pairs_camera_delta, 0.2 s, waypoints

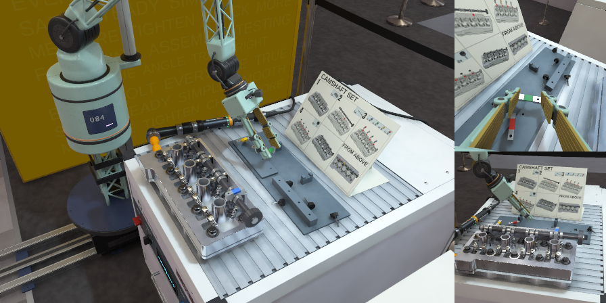R 156 -15 1449, 50 83 24, -55 52 -65, 59. Camera 995, 0 -78 -63

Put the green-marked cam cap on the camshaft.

position x=-9 y=-36 z=-42 rotation rx=-0.5 ry=+2.3 rz=+0.0 grip=-10
